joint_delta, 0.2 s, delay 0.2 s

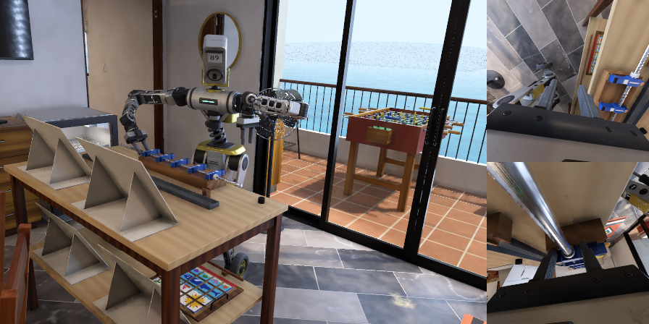R joints 52 82 -73 114 -62 45 116, 378 -237 66, 18 68 -71, -97 26 0, 44. L joints 92 86 -77 131 100 -101 -64, 301 330 191, 0 0 -100, 94 -34 0, 40. Torso joints 430. Base. Camera 1910 1044 610, -87 -39 -29, -43 90 5

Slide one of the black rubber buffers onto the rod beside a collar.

R513552525502556548463500 B500500500
